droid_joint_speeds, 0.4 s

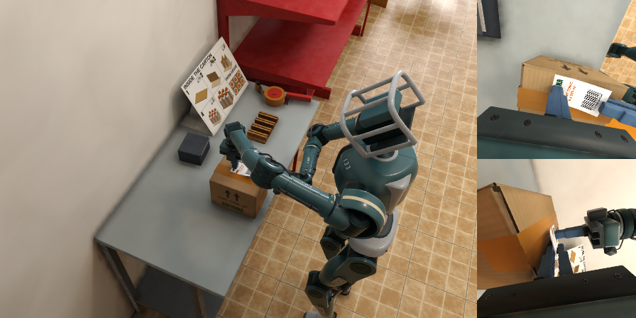R joints 47 11 -86 113 -32 -101 -9, 459 21 1049, 98 -5 -19, 19 -1 98, 9. L joints 108 2 -125 63 -56 70 -42, 548 18 1041, 0 0 -100, -100 2 0, 0. Torso joints 480. Base. Camera 102 1013 2432, 25 -58 -78, -92 -38 -1

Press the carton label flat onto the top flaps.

[-0.07, -0.02, -0.05, 0.11, -0.10, -0.12, -0.05, 0.92, 0.00, 0.00, 0.00, 0.00, 0.00, 0.00, 0.00, 1.00, 0.001, 0.000, 0.000, 0.000]
